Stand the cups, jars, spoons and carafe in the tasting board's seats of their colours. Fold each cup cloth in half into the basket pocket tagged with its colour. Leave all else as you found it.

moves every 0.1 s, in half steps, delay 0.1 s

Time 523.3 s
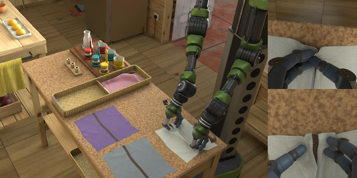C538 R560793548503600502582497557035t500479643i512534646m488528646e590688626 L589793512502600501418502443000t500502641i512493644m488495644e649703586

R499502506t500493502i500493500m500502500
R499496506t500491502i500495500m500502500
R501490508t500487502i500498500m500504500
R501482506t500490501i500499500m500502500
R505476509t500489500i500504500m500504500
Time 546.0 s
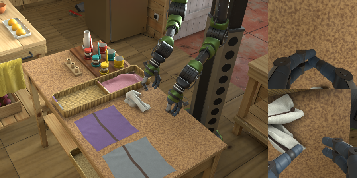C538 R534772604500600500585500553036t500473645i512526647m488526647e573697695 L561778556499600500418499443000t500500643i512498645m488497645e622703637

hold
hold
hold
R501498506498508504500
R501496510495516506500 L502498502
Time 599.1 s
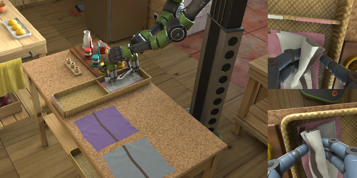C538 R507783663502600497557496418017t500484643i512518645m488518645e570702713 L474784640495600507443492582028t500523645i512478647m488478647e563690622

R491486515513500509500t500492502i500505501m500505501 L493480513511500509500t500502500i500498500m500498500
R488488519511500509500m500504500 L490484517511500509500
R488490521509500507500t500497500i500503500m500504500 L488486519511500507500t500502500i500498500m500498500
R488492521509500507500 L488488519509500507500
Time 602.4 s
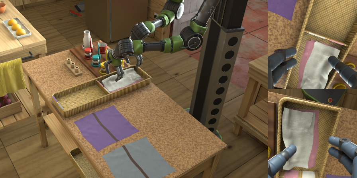C538 R508760647507600495579491439060t500461646i512538647m488538647e570701710 L481760613492599506423490563059t500539646i512462647m488463647e583699617

R496484431498462498500 L539484401498468500500
R494486431498464500500 L537486403498468498500
R488488433498464500500 L536490407498468498500
R486490432498464500500 L534490409498466498500
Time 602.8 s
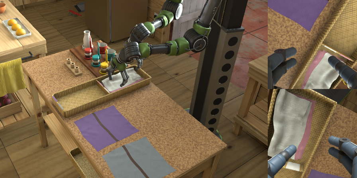C538 R507758636509599496589490456060t500461646i512538647m488538647e566699704 L487758597492600505413491548059t500539646i512462647m488463647e588701615

R480490430500462502500 L534492411498466498500
R478490428500460504500 L532494411498464498500
R475492425500460504500 L532498411498464498500
R473494423500460504500 L532498411498462498500
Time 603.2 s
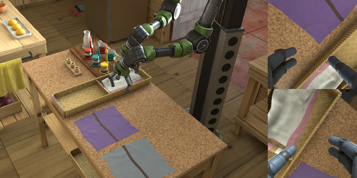C538 R504757625509600498597491476060t500461646i512538647m488538647e563696696 L492757582492600503405492531059t500539646i512462647m488463647e591701613

R471496423500460504500 L532498414498462498500
R471498425500460504500 L529498418498464498500
R472496431497464506500 L527496428498468498500
R473496437497468506500 L524496436498470498500
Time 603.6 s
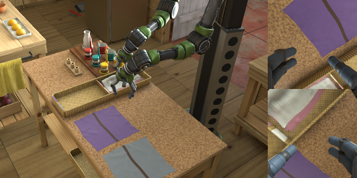C538 R499757612508600500600492498060t500461646i512538647m488538647e557690686 L496757568493600501401493511059t500539646i512462647m488463647e592701610

R479496448498472504500 L521494448498474498500
R484496456498478504500 L518494459498478498500
R490496473498484502500 L512496475
R495496486
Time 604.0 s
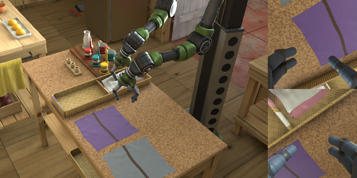C538 R495756603505600500599494513060t500461646i512538647m488538647e554684679 L499756559494600500400494497059t500539646i512462647m488463647e592701609

L504498496
hold
hold
hold
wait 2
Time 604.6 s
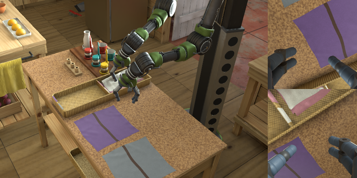C538 R494756602505600500599495516060t500461646i512538647m488538647e553683678 L500756558495600499400494495059t500539646i512462647m488463647e592701608

R502498504 L502498504
R501498506
hold
L500496504
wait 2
L502498502
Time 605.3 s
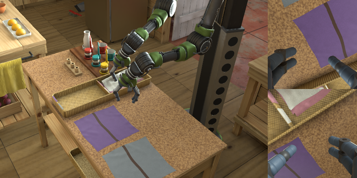C538 R494756602505600500599495516060t500461646i512538647m488538647e553683678 L500756558495600499400494495059t500539646i512462647m488463647e592701608

hold
B504500503
B514498511
B526497522
B534496529
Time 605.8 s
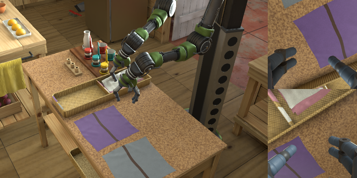C538 R494756601505600500598495517060t500461646i512538647m488538647e551683677 L500756556494600499400494494059t500539646i512462647m488463647e590701608

B536497529
B530497524
B517498514
hold
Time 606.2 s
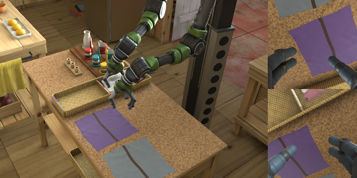C538 R485757588506600501597494525060t500461646i512538647m488538647e537683669 L494757544495600499401495486059t500539646i512462647m488463647e582701603

hold
hold
hold
hold
